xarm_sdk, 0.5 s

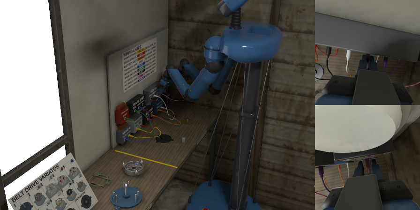R 586 -316 210, 50 0 -86, 0 -100 0, 26. L 583 -110 211, 37 0 -93, 1 -100 0, 10. Base. Camera -502 2209 1256, 39 -82 -41, -90 -43 1
right.set_servo_cartesian([585.6, -316.0, 209.7, 179.7, -30.3, 0.1])
right.set_gripper_position(238)
left.set_servo_cartesian([582.9, -109.6, 210.5, 180.0, -22.0, 0.4])
left.set_gripper_position(95)
base.move(0.0, 0.0, 0.0)

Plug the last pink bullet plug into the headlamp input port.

right.set_servo_cartesian([587.9, -316.2, 208.2, 179.7, -30.2, 0.1])
left.set_servo_cartesian([593.9, -109.3, 210.7, 179.8, -22.8, 0.5])
left.set_gripper_position(0)
base.move(0.1, 0.0, 0.0)
